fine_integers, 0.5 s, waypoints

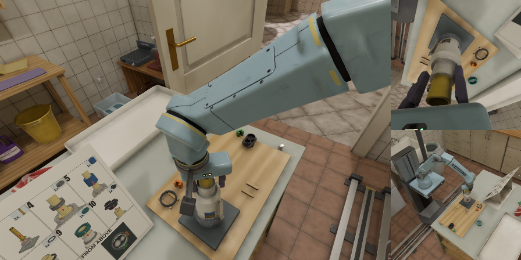R 595 124 189, -1 0 -100, 70 71 0, 53. Camera 411 306 603, 50 -54 -68, -79 -61 -9
59491,12428,18859,-11875,-29023,36,5316

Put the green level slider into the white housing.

59793,11935,27364,-11875,-29018,42,5316
